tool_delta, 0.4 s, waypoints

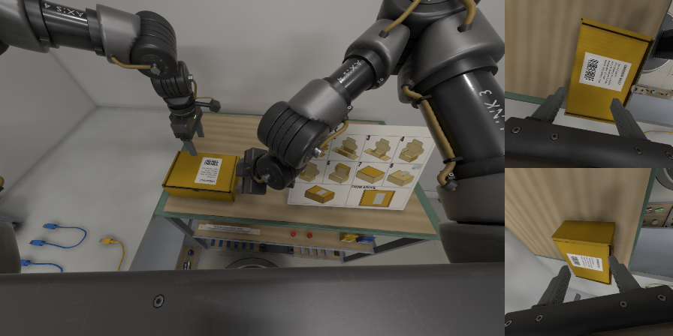R -37 425 275, -44 80 41, -6 42 -90, 63. L -183 406 391, 1 100 0, -10 0 -99, 75. Base. Head -1 54. Camera 605, 0 81 58, 100 0 0

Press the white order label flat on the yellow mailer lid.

R506485441479500510529 L449545460499500500521 B500500500
